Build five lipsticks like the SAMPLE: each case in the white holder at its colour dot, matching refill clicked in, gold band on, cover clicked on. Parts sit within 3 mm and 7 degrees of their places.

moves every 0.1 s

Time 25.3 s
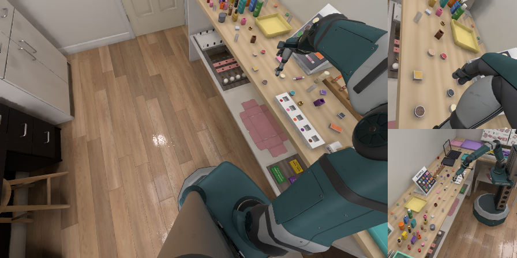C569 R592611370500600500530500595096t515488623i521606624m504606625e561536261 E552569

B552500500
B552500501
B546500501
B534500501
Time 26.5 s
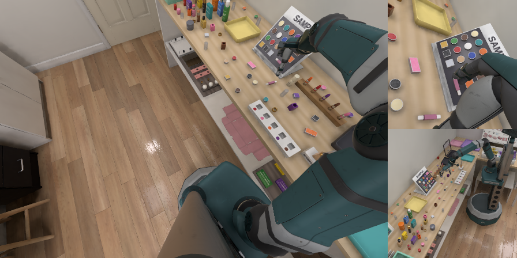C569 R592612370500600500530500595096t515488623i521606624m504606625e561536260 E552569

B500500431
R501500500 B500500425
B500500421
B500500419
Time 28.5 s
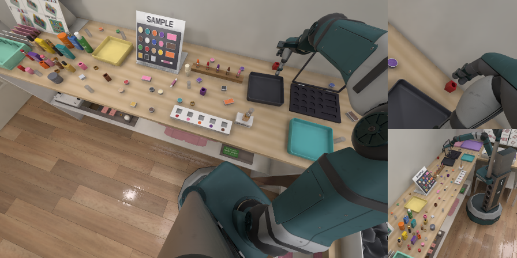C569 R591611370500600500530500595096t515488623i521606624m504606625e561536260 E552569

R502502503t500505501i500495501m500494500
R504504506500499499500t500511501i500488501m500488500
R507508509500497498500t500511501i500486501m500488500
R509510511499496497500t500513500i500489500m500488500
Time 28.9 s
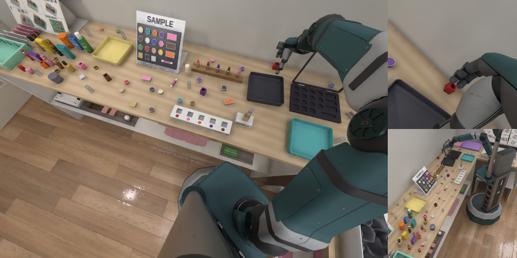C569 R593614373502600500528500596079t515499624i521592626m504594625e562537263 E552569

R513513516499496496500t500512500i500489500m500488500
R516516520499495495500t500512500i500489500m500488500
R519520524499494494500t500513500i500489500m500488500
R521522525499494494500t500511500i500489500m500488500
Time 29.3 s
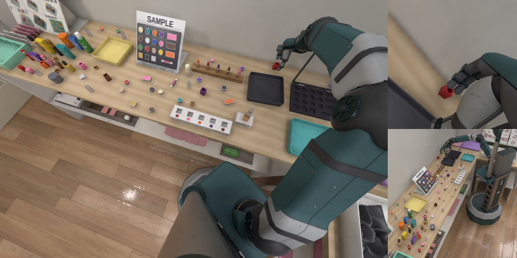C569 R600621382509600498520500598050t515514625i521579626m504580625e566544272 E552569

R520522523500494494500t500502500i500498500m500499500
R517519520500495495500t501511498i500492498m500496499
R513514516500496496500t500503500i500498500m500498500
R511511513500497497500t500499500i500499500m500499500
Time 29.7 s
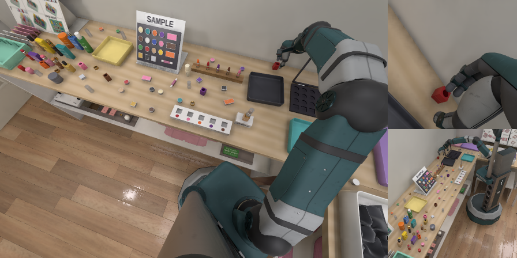C569 R607628390516599498513500599037t516522624i521573625m504575625e570553280 E552569

R507508509500497497500t500509498i500493499m500496499
R504505506t500499500i500499500m500499500
R502502503t500508499i500495499m500497499
Rt500496501i500504501m500500501
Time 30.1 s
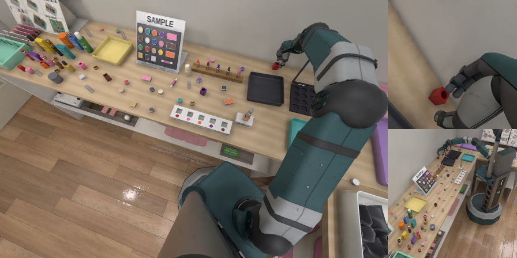C569 R609630392518598498511500599031t515525623i521569625m504573625e571557283 E552569

hold
hold
hold
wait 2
R501500499
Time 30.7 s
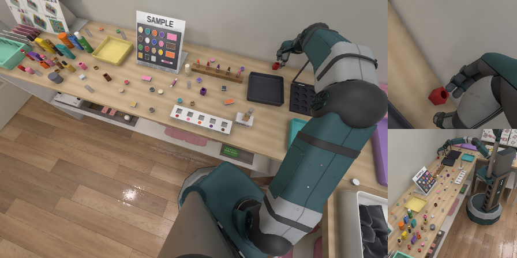C569 R609630392518598498511500599037t515521624i521573625m504573625e571557283 E552569

hold
hold
hold
R500501500500501501500
R501502500500502501500
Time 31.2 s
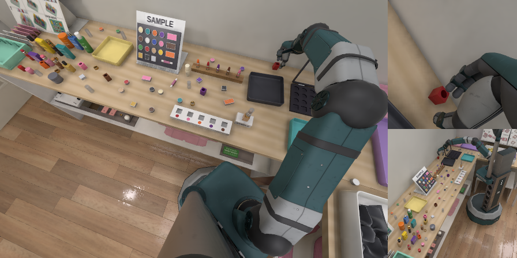C569 R609630392517598498512500599037t515521624i521573625m504573625e571557283 E552569

R501504500501504503500
R502506500501506504500
R503509499501507505500
R504510499501508505500
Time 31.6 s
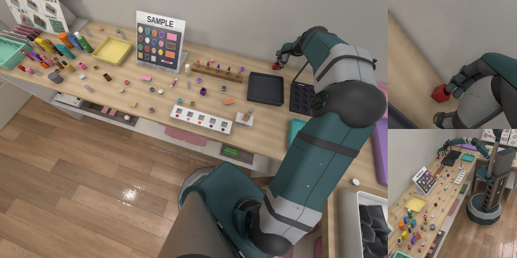C569 R610633392511599498520500598037t515521624i521573625m504573625e572558284 E552569

R503509500501507505500
R502508500501506504500
R501506499501504503500
R501503499
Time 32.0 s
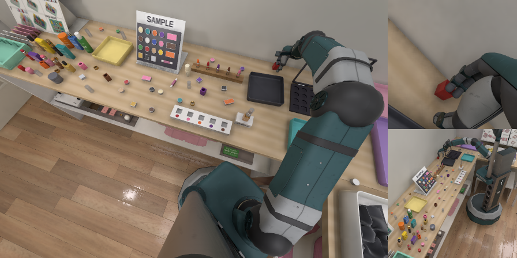C569 R610637392506600498528500596037t515521624i521573625m504573625e573559284 E552569

R501501500500501501500
hold
hold
hold
Ri500514500m500512500
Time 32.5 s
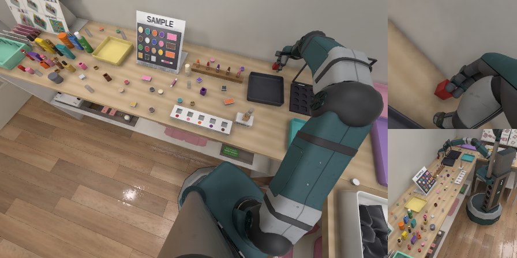C569 R611637392505600498529500596037t515521624i521573626m504573626e573559285 E552569

Ri499514501m500516502
Ri500516500m500516502
Ri500513499m500516500
Ri501512498m500517499
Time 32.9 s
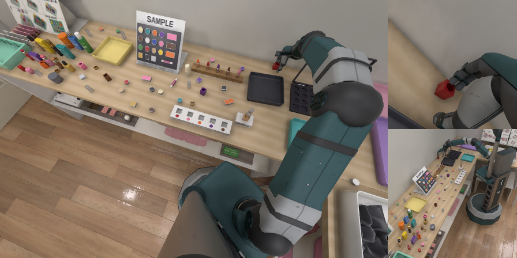C569 R611637392505600498529500596058t515521624i521593626m504595627e573559285 E552569

Ri500509499m500517498
Rm500515497
Ri500504500m500510498
Ri500504499
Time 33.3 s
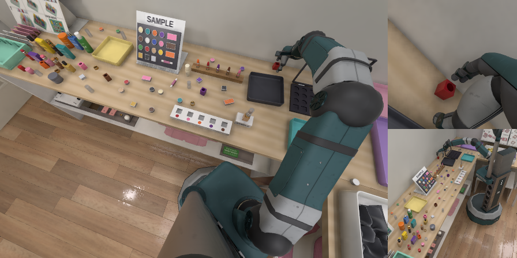C569 R611637392505600498529500596071t515521624i521602625m504612624e573559285 E552569

Ri500505499
Ri500505499
hold
Ri501504499
Ri501505498
hold
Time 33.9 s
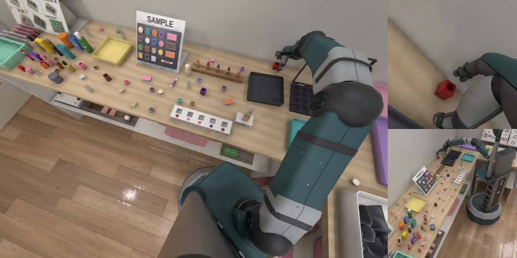C569 R611637392505600498529500596076t516521624i522610622m504613624e573559285 E552569

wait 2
R500500499i500502499
R500502499
R500505500
R500506500
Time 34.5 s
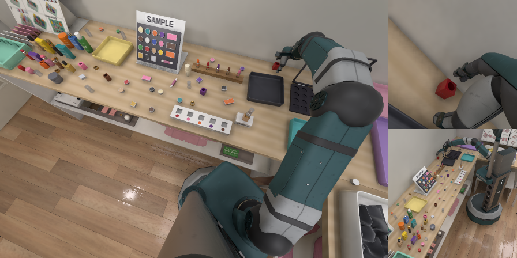C569 R611638392505600498529500596075t516521624i522609623m504613624e573560285 E552569

R500506500
R500506500
R500506500
R500506500
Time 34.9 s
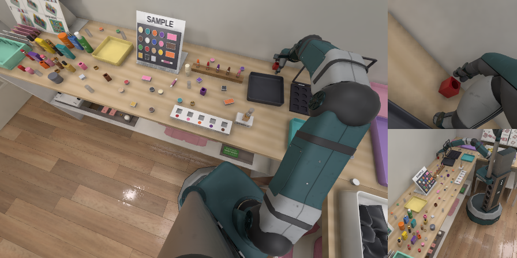C569 R611640392505600498529500596075t516521624i522609623m504613624e573560285 E552569

R500505500
R500505500
R500505500
hold
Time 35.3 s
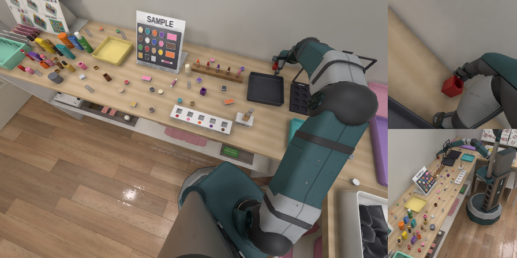C569 R611642392505600498529500596076t516521624i522610623m504613624e573561286 E552569

R501501500
Ri500502499
hold
Ri499498501m500497500
Ri500498500m500485502
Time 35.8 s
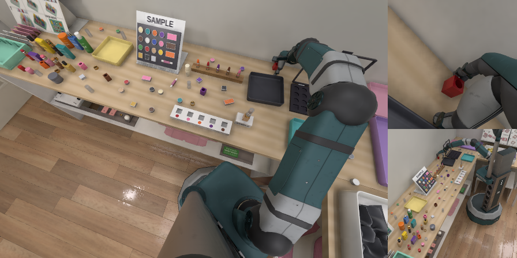C569 R611643392505600498529500596075t516521624i522609623m504613624e573561286 E552569

Ri500488504m500483503
Ri501484504m500484501
Ri500484503m500484500
Ri500490501m500484499
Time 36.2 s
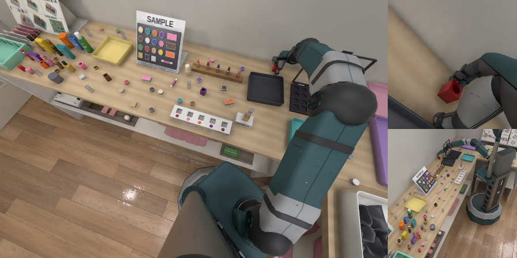C569 R611643392505600498529500596057t516521624i522593627m504592626e573561286 E552569

Ri500491500m500485499
Ri500491500m500487499
Ri500491499
Ri499493499m500496500
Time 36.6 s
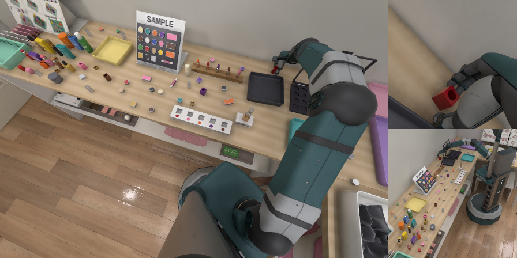C569 R611643392505600498529500596042t516521624i522581627m504575625e573561286 E552569

Ri499494499
Ri500495499
hold
hold
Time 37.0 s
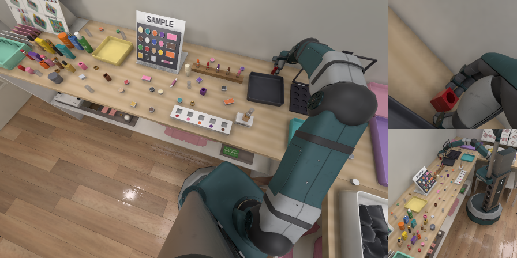C569 R611643392505600498529500596038t516521624i521575626m504574626e573561286 E552569

Rt499501500i500496500m500497500
Rt499504500i500494500m500495500
Ri500494500m500495500
Rt500504500i500494500m500494500
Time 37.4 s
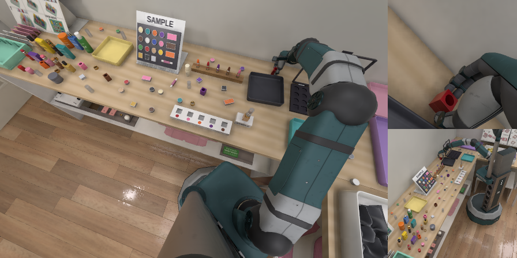C569 R611643392505600498529500596031t515524624i521569626m504570626e573561286 E552569

Rt500504500i500494500m500494500
Rt500504500i500494500m500494500
Rt500504500i500493500m500494500
Rt500499500i500499500m500494500
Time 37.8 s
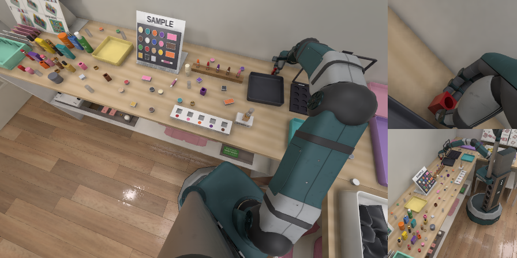C569 R611643392505600498529500596022t515526625i522564626m504563626e573561286 E552569

Rt501502500i500496499m500499500
Rt501510498i499494498m500499499
Rt501517496i499490497m500498498
Rt501518495i499489496m500496497
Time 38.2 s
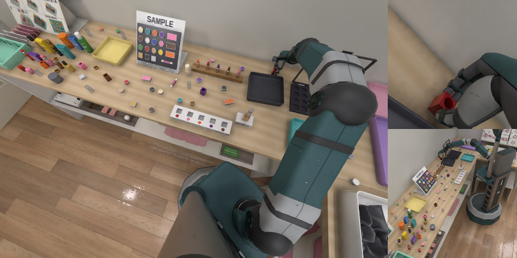C569 R611643392505600498529500596021t515527625i521563626m504562626e573561286 E552569

Rt502518495i499487496m500494497
hold
hold
R500496501
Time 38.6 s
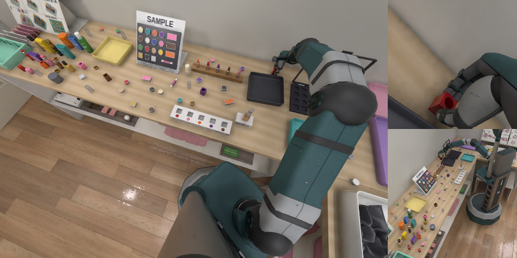C569 R611643392505600498529500596020t514527624i521562626m504562625e573561286 E552569

R500492501
R501486501
R501480500
R501474499
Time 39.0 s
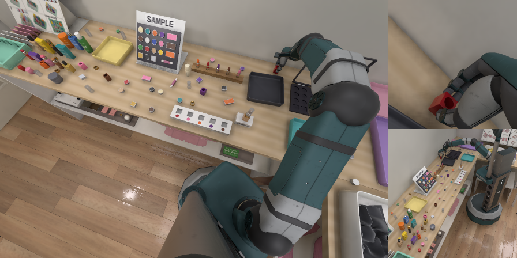C569 R611638392505600498529500596020t514527624i521562626m504562625e573560285 E552569

R499470498
R492466499
R482464498500498500500
R468473495500495500500
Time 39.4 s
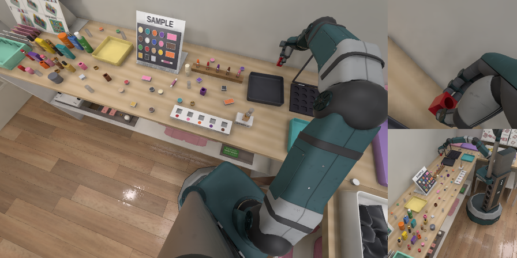C569 R607624392505600499527500596020t514527624i521562626m504562625e571555282 E552569

R456484493500494500500
R450493492500493500500
R449497491500493500500
R451498490499493500500
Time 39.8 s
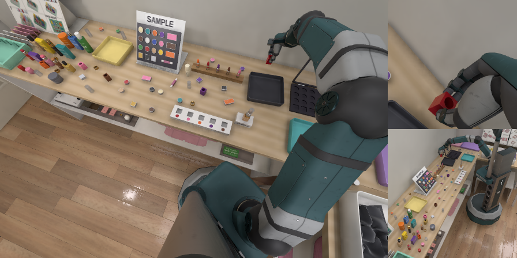C569 R588620388506600500518499598020t514527624i521562626m504562625e563547276 E552569

R452497488499492500500
R452496485500492500500
R451496482500493500500
R452497481499493501500
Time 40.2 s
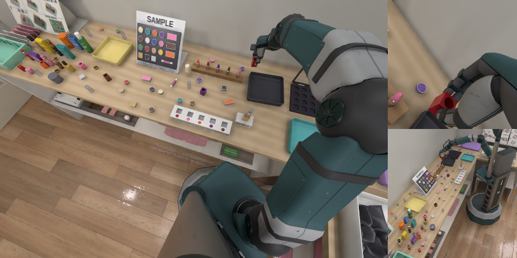C569 R569618382506600501507499600020t514527624i521562626m504562625e556540269 E552569

R452499481499492500500
R451500480500492500500
R451500477500492501500
R452499475499492501500
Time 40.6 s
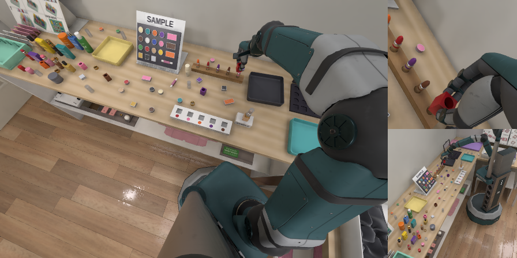C569 R549618374506600501495499600020t514527624i521562626m504562625e549535262 E552569

R453497473499491500500
R455497470500491500500
R458497468500492500500
R460498467499492501500
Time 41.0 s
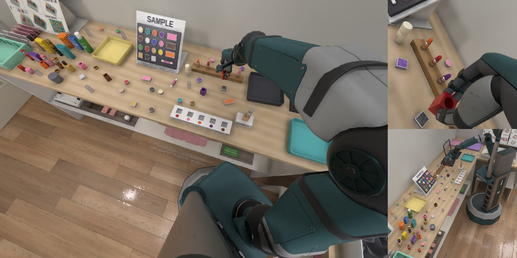C569 R531617362506600502483499598020t514527624i521562626m504562625e545531252 E552569

R460498465499492500500i500488496m500495499
R461497463499491500500
R462495462500491500500
R463495462500491501500
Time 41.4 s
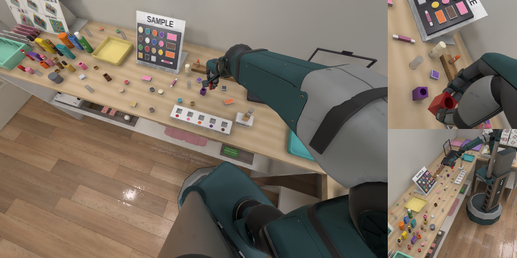C569 R516616347505600502470499595020t514527624i521562626m504562626e544527241 E552569

R465495462499491500500
R467496460499490500500
R469496458499490500500
R471496457500490501500
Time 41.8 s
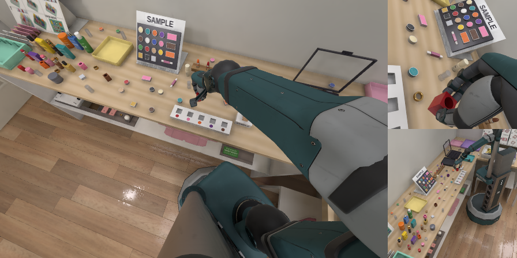C569 R503614330505600503457500590020t514527624i522562626m504562626e545525229 E552569

R474496457500491501500
R478497458499491500500
R482497460499491500500
R485497464499492500500
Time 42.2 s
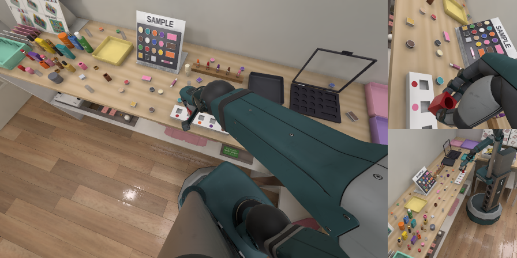C569 R495613314505600504446499584020t514527624i522562626m504562626e549525218 E552569

R488496469499494500500
R491497475499495500500
R493498479499496500500
R495499485500497500500
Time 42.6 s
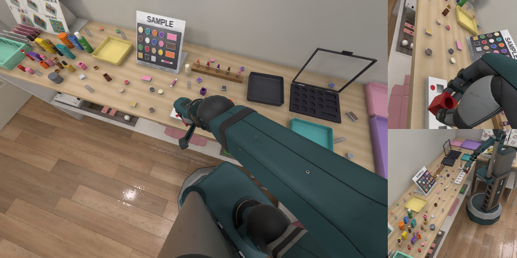C569 R491612303504600504439500579020t514527624i522562626m504562626e554525212 E552569

R496499490500498500500
R498500495
hold
hold
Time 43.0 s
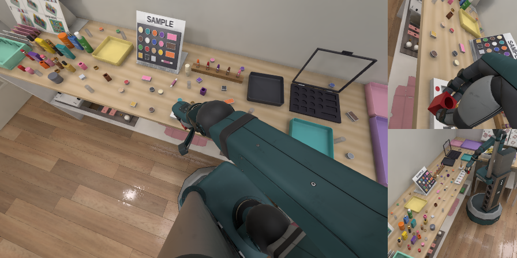C569 R490612300504600504438500578020t514527624i522562626m504562626e555526211 E552569

hold
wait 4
B500500497
B500500491
B500500481
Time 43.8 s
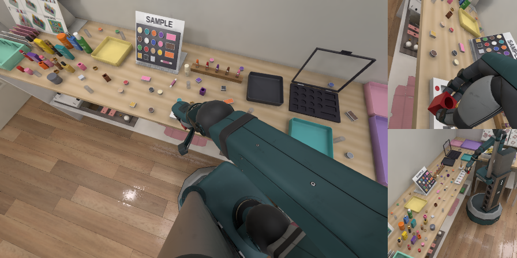C569 R490612300504600504438500578020t514527624i522562626m504562626e555526211 E552569

R500500501 B500500470
B500500460
B500500451
B500500443
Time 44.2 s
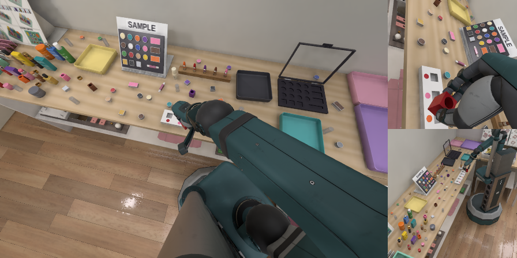C569 R490612300504600504438500578020t514527624i522562626m504562626e555526211 E552569

R501499500 B500500436
B500500430
B500500424
B500500420
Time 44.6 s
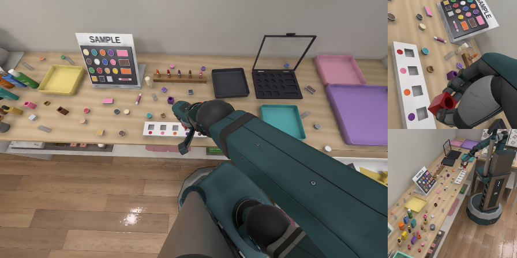C569 R490612301504600504438500578020t514527624i522562626m504562626e555526211 E552569

B500500417
B500500417
B500500417
B500500417
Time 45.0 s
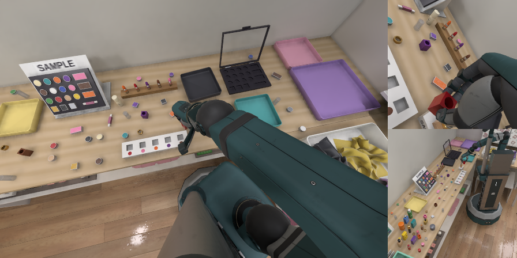C569 R490612300504600504438500578020t514527624i522562626m504562626e555526211 E552569

B500500420
B500500424
B500500429
B500500435
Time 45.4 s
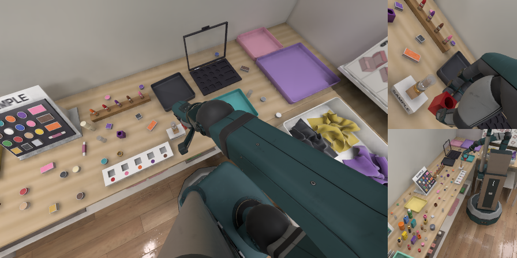C569 R490612300504600504438500578020t514527624i522562626m504562626e555526211 E552569

B500500443
B500500451
R500500500 B500500460
B500500469
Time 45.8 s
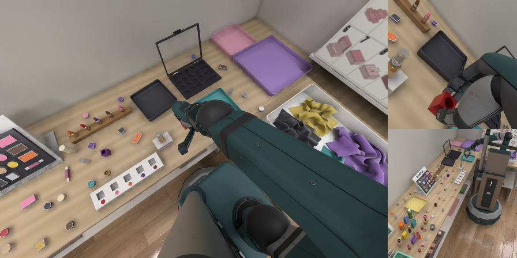C569 R490612300504600504438500578020t514527624i522562626m504562626e555526211 E552569

B500500479
B500500490
R499500499 B497500498
B490500501
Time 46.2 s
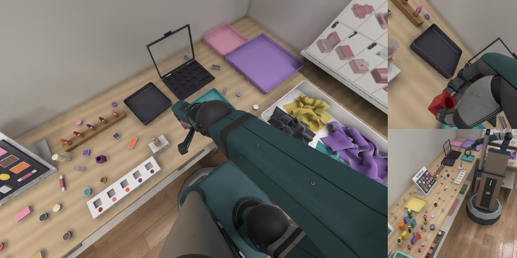C569 R490612300504600503438500578020t514527624i522562626m504562626e555526211 E552569

B480500501
B470500500
B461500500
B453500500
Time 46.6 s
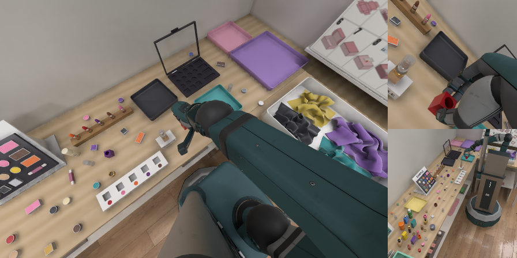C569 R490612300504600503438500578020t514527624i522562626m504562626e555526211 E552569

B445500500
Rt503517495m501494497 B439500499
B434500499
B431500499
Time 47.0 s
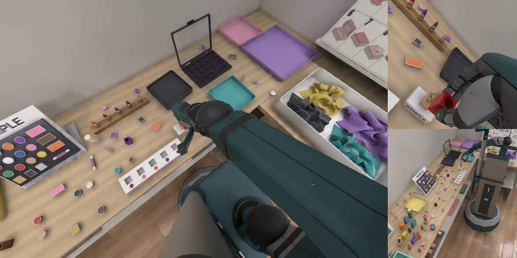C569 R490612300504600504438500578019t515527624i522562626m504562625e555526211 E552569

B429500499
B428500499
B429500500
B431500500
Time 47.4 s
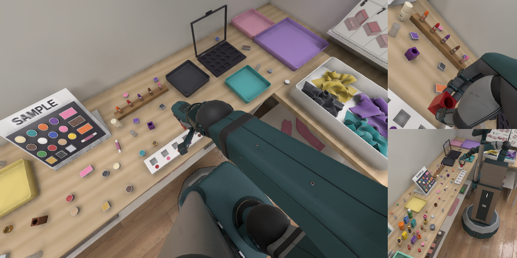C569 R490612300504600504438500578019t515527624i522562626m504562625e555526211 E552569

B434500499
B439500499
B445500499
B452500500
